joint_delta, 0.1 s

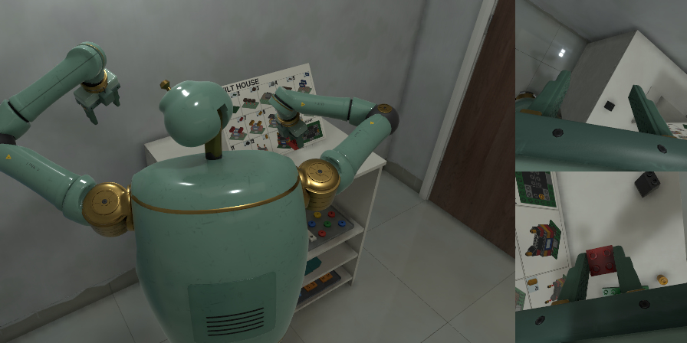R joints 125 58 -100 121 -147 122 85, 535 -318 127, 27 -33 -91, -90 -42 -11, 31. L joints 137 58 -75 116 147 -132 150, 508 268 318, 43 0 -90, 61 -74 29, 73. Torso joints 145. Base. Camera -614 73 926, 77 -17 -61, -21 -98 2

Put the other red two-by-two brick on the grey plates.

R507448530548520566582490 L500500501500500500499500 B500500500
